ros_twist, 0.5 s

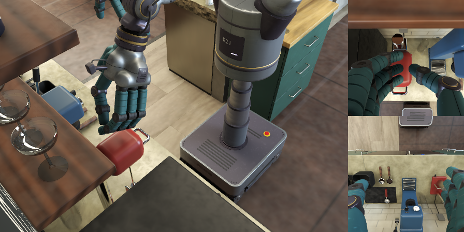R 699 -154 1494, 0 0 -100, 0 100 0, 202, tips 0 -119 232, 37 116 235, 0 116 235, -37 116 235. L 1020 192 1465, 49 2 -87, 0 -100 -2, 13, tips 0 22 229, 37 -19 233, 0 -19 233, -37 -19 233. Camera 1332 799 2194, -46 -49 -74, -70 71 -3

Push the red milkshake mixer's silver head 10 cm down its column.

right_twist: {linear: {x: 0.001, y: 0.000, z: -0.001}, angular: {x: 0.00, y: 0.00, z: 0.00}}
right_gripper: {position: 0.202}
right_thumb: {thumb_x: 0.000, thumb_y: 0.000, thumb_z: 0.000}
right_index: {index_x: 0.000, index_y: 0.000, index_z: 0.000}
right_middle: {middle_x: 0.000, middle_y: 0.000, middle_z: 0.000}
right_ring: {ring_x: 0.000, ring_y: 0.000, ring_z: 0.000}
left_twist: {linear: {x: 0.000, y: 0.002, z: 0.002}, angular: {x: 0.00, y: 0.00, z: 0.00}}
left_gripper: {position: 0.021}
left_thumb: {thumb_x: 0.000, thumb_y: 0.021, thumb_z: 0.012}
left_index: {index_x: 0.000, index_y: -0.014, index_z: 0.007}
left_middle: {middle_x: 0.000, middle_y: -0.014, middle_z: 0.007}
left_ring: {ring_x: 0.000, ring_y: -0.014, ring_z: 0.007}
